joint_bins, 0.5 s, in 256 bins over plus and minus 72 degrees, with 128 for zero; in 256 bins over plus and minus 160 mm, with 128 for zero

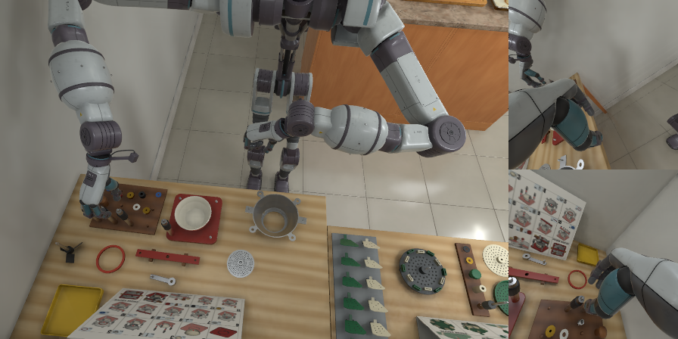R joints -37 109 25 106 56 -44 74, 657 -533 205, -1 0 -100, 93 -38 -1, 35, tips 21 30 154, 33 86 155, 9 86 154. L joints 75 38 -80 133 70 -60 0, 378 -79 197, -1 -3 -100, 3 100 -3, 23, tips 21 -28 153, 22 -88 154, 9 -54 93. Torso joints 545. Base. Camera 996 -63 1113, -50 -2 -87, -10 99 3

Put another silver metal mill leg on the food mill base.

118 130 129 127 119 134 139 75 128 128 128 128 128 128 128 128 128 128 128 128 128 128 128 128 50 128 128 128 128 128 128 128 128 128 128 128 128 128
